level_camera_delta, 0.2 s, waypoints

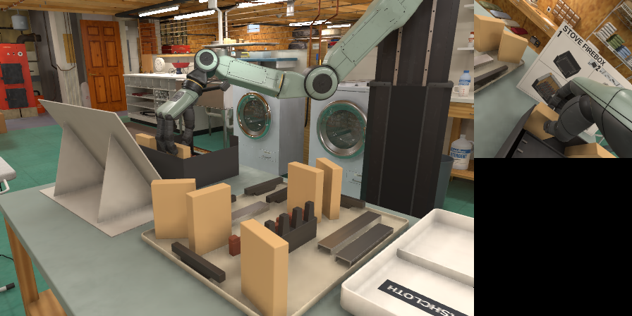R -174 247 966, -3 100 1, -72 -2 -70, 19, tips 20 37 148, 31 75 150, 9 75 151, -14 52 68. Base. Camera 370, 0 28 96, 100 2 0

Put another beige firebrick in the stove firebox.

R500500501500500500487t500500500i500500500r500500500 B500500500
